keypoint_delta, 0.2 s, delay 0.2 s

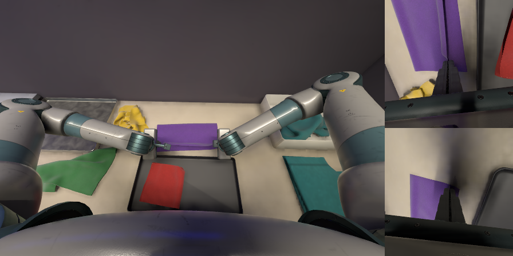R 134 652 342, 0 89 45, 0 45 -89, 2. L -181 654 344, 0 89 45, 0 45 -89, 2. Base. Camera 676, 0 82 57, 100 0 0

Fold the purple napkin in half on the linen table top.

R500496501500497507500506488 L499496500501506486501496508 B500500500
